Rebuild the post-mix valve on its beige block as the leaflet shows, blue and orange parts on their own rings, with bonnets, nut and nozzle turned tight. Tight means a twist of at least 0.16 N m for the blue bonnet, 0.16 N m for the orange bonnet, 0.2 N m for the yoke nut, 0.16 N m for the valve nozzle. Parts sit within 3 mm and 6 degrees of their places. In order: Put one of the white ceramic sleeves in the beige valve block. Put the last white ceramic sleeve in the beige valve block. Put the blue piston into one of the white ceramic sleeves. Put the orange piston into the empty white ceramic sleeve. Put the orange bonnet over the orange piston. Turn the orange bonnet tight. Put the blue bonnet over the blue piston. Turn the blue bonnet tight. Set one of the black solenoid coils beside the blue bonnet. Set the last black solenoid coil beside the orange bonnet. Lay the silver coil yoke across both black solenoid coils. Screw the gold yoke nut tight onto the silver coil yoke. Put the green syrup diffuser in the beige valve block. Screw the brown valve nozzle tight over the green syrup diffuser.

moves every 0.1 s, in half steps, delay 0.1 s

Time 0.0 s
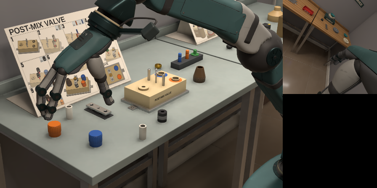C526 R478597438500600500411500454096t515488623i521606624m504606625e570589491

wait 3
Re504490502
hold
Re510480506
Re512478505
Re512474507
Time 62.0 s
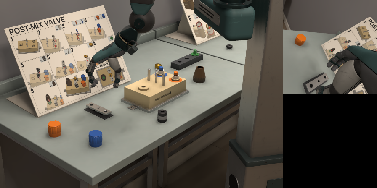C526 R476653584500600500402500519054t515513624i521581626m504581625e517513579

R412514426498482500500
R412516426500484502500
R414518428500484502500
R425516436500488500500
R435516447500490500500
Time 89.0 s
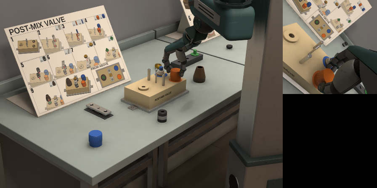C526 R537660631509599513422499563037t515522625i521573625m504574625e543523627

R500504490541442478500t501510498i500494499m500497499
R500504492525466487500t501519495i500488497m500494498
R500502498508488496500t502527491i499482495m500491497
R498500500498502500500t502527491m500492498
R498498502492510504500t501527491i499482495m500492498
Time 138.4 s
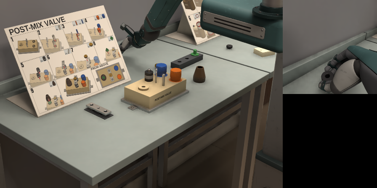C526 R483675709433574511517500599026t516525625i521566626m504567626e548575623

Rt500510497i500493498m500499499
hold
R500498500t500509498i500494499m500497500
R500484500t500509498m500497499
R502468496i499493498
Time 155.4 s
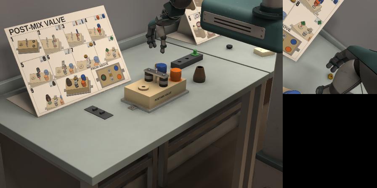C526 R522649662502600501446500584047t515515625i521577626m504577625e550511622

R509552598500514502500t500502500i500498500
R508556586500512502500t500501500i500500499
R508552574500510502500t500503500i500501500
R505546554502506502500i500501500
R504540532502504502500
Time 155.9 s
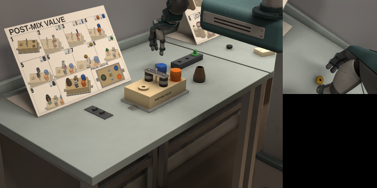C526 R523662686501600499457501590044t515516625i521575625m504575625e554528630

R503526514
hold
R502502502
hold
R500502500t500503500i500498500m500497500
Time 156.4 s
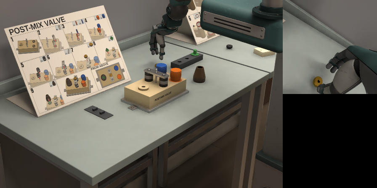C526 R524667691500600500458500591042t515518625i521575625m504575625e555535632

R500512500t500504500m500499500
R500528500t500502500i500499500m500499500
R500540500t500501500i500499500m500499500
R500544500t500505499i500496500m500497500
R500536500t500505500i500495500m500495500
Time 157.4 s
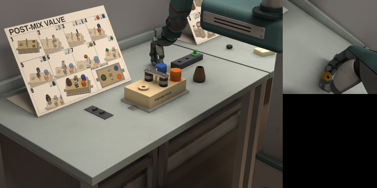C526 R524679691500600500458500591023t515527624i521566625m504566625e555546632

Rt500499500i500495500m500500499
Rt500503499i500499499m500499499
Rt500509498i500497499m500497499
R500490500t501512497i499496498m500496499
R500472498
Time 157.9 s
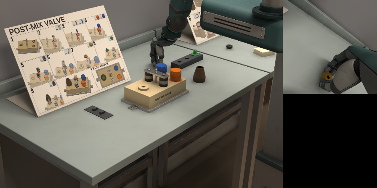C526 R524679691500600500458500591020t515529624i521562625m504564625e555546632

R499456486500498500500i500495498m500495498
R499446470t500508498
R497442446500494500500t500509498i500494499
R494442422500492500500t500510497m501494498
R494444408500490500500t500512497i499493498
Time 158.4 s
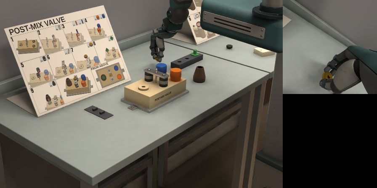C526 R524668685500600500456500590018t516530624i522562625m503564625e554533631

R493446404498490500500t501513496
R493450402498488498500
R493452402498488498500
R493460398498486500500
R491468394498486500500
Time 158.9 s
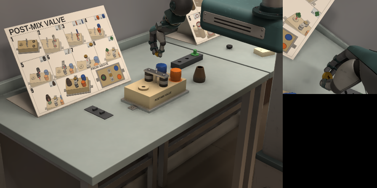C526 R522654661500600500448500585017t516530624i521561625m504564625e549515623

R491474392498484500500
R491476392500482500500
R491482400500482500500
R492488412498484500500
R495500432498488500500
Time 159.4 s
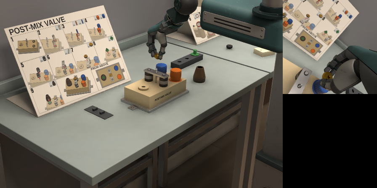C526 R520647634500600501436499577017t516531624i521561625m504564625e542506614

R496512454498490500500t500511497
R497514474t500510498i500495499
Rt500508498i500496499
hold
hold
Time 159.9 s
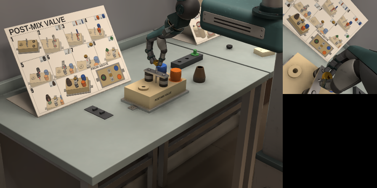C526 R520648624500600500431500572018t515530624i522561625m504564625e538508610

R498506500m500495498
R496514498
R498518498
R500516500
R500516500
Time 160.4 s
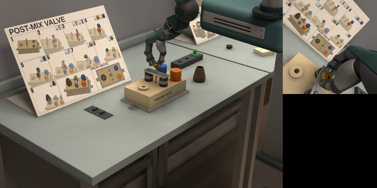C526 R519651623500600500431500572018t515530624i522561625m504564625e536511611

R500516500
R500514500
R500508500
hold
Rt501511497i499496499m501494498
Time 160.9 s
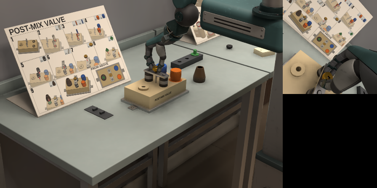C526 R519654624500600500431500572018t515530624i521561625m504563625e536514612

Rt501513497i499495499
Rt501513496i499494498
R502502500498502502500t501514496m500493498
R504502502491524512500t501515495i500493497m500493497
R508502506481548527500
R512502505474568543500
R514504503473578555500t501511497i499495498m500494498
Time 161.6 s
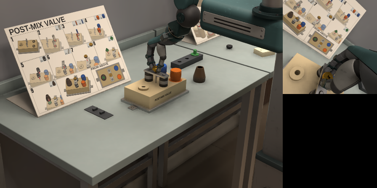C526 R519654624490599494443499582017t516530624i522561625m504563625e536515613

R514506501477574563500t500504500i499498500m500498500
R514504499487558559500t499499500i500501500m500501500
R506500498497516516500t499497500i500502500m500503500
R498496500505472470500t499497500i500502500m500503500
R490492500515442443500t500498500
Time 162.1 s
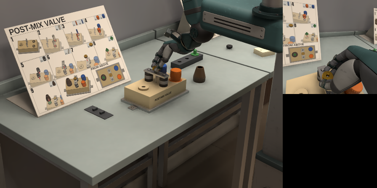C526 R520654624448586495489500599022t516528624i522564625m504566625e536527618

R490494498521428441500i500500499
R490496496526426449500
R492498494526432459500
R502498490517458475500
R511500485
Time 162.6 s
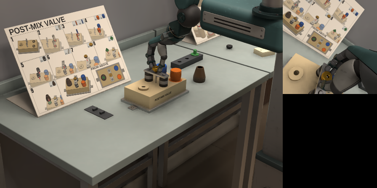C526 R520654624496600497436499577024t516527624i522565624m504568625e536514613

R524500499500502498500i500499500
R531502517500510500500
R514502535500510500500i499493499m500498499
R490502541i499490499
R475500517500498500500i499494499
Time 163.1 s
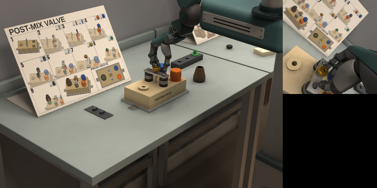C526 R524654626500600500434500575026t516527624i522568625m504568625e539514615

R471500487500494500500i500501500
R469498471500490500500i500504501
R466498470500488502500
R482498453500488502500t507506499i500502500
R501500440500490502500t505508499
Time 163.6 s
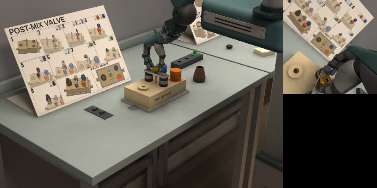C526 R517654624501600500429500571031t513520625i521566626m503567625e535513611

R514500467500496500500t501503500
R516500507500504500500t499500500
R519502527500510500500i500501500
R525502527498512500500t499499500m500499500
R537502526498514500500t499499500m500496500
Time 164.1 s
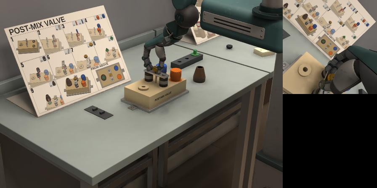C526 R518654620500600500428500570027t516527624i521567625m504571626e534514610

R537500528500514500500m500494499
R516500539500510500500m500494499
R490500545i499493499m500499499
R475500519500498500500i499496500m500501500
R473500487500492500500i500499500
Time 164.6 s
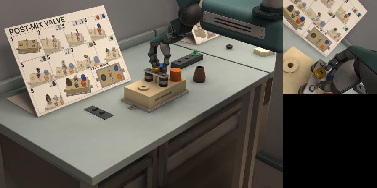C526 R522654629500600500435500576026t515526624i521568625m504566625e539514615

R471500471500488500500
R466500470500488500500t505502500i500501500
R482500453500486500500t507505500
R501500440500488500500t506508499
R514500465500496500500t502503500
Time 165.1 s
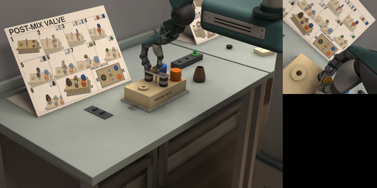C526 R516654622500600500428500569029t515524625i521568625m504568625e534513610

R516500507500506502500t499500500
R519500527500510500500
R525502527500510500500
R535502526500512500500
R537500528498514500500m500494499
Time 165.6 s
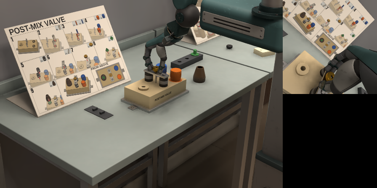C526 R520654621500600500430500571029t515526624i521568625m504572626e535514611

R516500539498512498500m500494499
R490502545i499493499m500499500
R475500519500498500500
R473500487502492500500i500499500
R471498471502488500500m500501500
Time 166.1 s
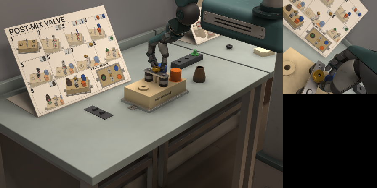C526 R521654629500600499434501576026t514526624i521567625m504567625e539514615

R468498469500488500500t505502500i500501500
R482500453500488500500t507506500
R501500440500488500500t506508499
R514500465500496500500t502503500
R516500505500506500500t499500500
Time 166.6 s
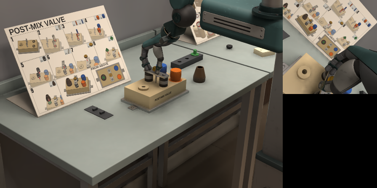C526 R517654619500600500427500568027t516526624i521568625m504568625e533514609

R517502527500510500500
R525502529500510500500
R535502526500512500500m499496499
R537500528500514500500m499494498
R516500539500512500500
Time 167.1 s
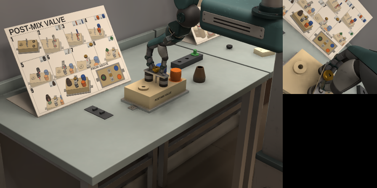C526 R521654623500600500431499573030t515526624i522571626m504571626e536514613

R492500546i499493499m500499500
R484500535
R493500514i500499500
Ri500501500m500501500
hold
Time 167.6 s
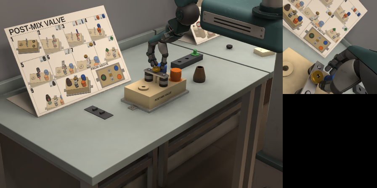C526 R521654630500600500435500576026t515526624i521567625m504567625e539514615

hold
hold
R491500484500496500500
R481500471500490500500
R470500467500488500500t501500500
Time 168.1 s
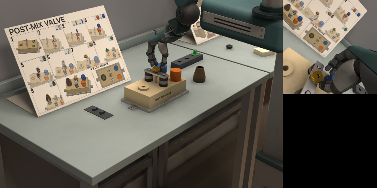C526 R520654629500600500434500575027t513525624i521568625m504568625e538514614

R466500468498488500500
R480500453500488500500t507505499
R501500440500488500500t506507499
R514500465500496500500t502503500
R514500507500506500500t499500500
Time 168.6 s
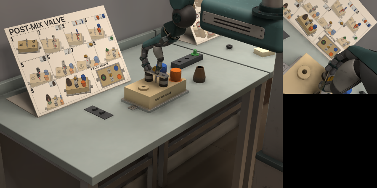C526 R517654619500600500427500568027t516526624i521568625m504568625e533514609

R517502527500510500500
R525502527500510500500m500498500
R537500526500512500500
R538500530498514500500m500494499
R516500539498512498500m500494498
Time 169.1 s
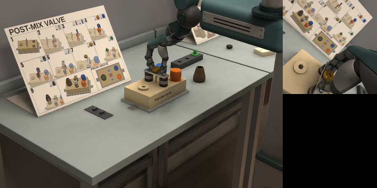C526 R521654623500600501431499573030t516526624i521571626m504571626e536514613

R488500545i499493499m500499499
R473500519500498500500i500496500m500501500
R473500487502492500500i500499500
R471500471502488500500
R468500469500488500500i500501500
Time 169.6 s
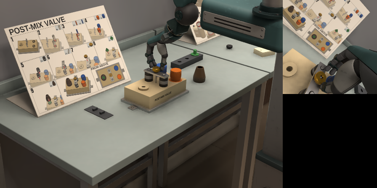C526 R520654628500600500433500574028t510524624i521567625m504568625e537514614

R482500453500488500500t507506500
R501500440500488500500t506508500
R514500465500496500500t502503500
R516500507500506500500t499500500
R517500527500510500500
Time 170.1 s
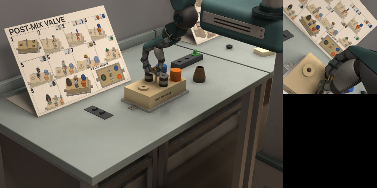C526 R517654617500600500426500568026t517527624i521568625m504568625e532514609

R525502527500510500500
R535500526500512500500m499496499
R538500530500514500500m499494499
R516500539500512500500m500494499
R490502545i499493499m500499500
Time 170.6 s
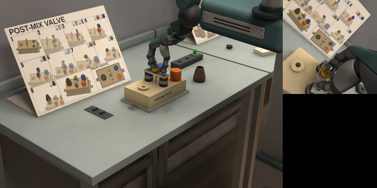C526 R523654624500600500433500574029t516526624i522573626m504568625e537514614

R475500519500498500500
R473500487500492498500i500499500
R471498471500488500500t501500500i500501500m500501500
R466498468500488500500
R482500453500488500500t507505500
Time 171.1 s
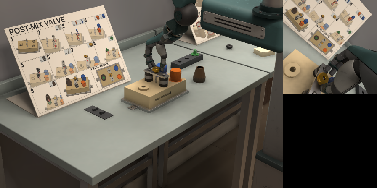C526 R518654625500600500431500572032t510520625i521567625m504568625e535514611

R501500440500488500500t506507499
R516500465500496500500t502503500
R516500505500504500500t499501500
R517502527500510500500t498500500
R525502529500512500500t499499500
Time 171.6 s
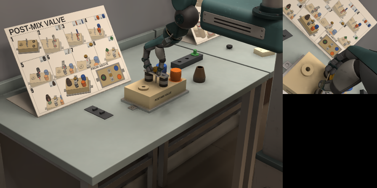C526 R518654619500600500428500569028t516526625i521568625m505571626e534514610

R537502528500514500500m499496499
R538500530500514500500m500494498
R516500539500510498500m500494499
R488500545i500493499m500499500
R473500519500498500500
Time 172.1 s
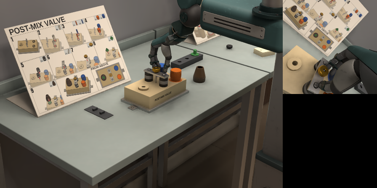C526 R524655626500600500434500575028t515526624i521570626m504567625e538514615

R473500487500492500500i500499500m500502500
R471500471500488500500
R468500468500488500500t505502500i500501500
R482500451500488502500t507506499
R501500440500488502500t505508499
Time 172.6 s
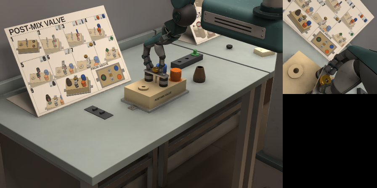C526 R517655625501600500429501571033t512520625i521567625m504568625e535514611

R514500467500496500500t501503500
R516500507500504500500t499500500
R519500527500510500500
R525502527498512500500
R535500526498514500500m500495499
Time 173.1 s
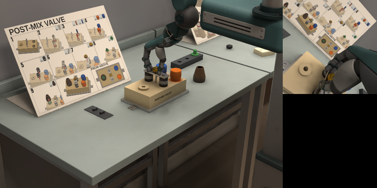C526 R519655620500600500428500570028t516526624i521568625m504572626e534515611

R537500528500514500500m500493499
R516500539m500494499
R488502545500504498500i499493499m500499500
R473500521500498500500m500501500
R473498487500492500500i500499500
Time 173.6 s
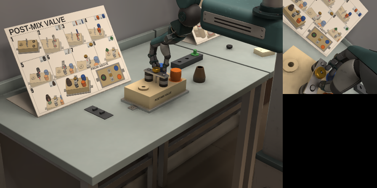C526 R522655629500600500435500576026t516526624i521568625m504566625e539514615

R471498471500488500500m500501500
R467500474500488500500
R473500485t507506500
R486500497t506508500
Rt503508499
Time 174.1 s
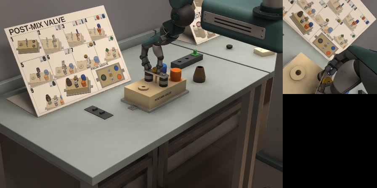C526 R516655624501600500429501570031t515521625i521567625m504568625e534514611

hold
R500500494t499506499
R506500468500494500500
R515500445500490500500t498503499
R518500467500496500500t498498500
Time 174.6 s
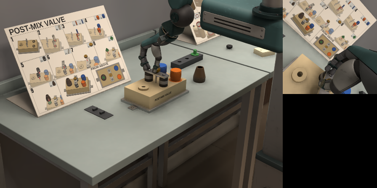C526 R515655622500600500428500569023t517529624i521567625m504568625e533514610

R516500505500504500500t498496500
R517500527500510500500
R521502527502504498500
R513504519519472485500
R498504510537438472500m499497499
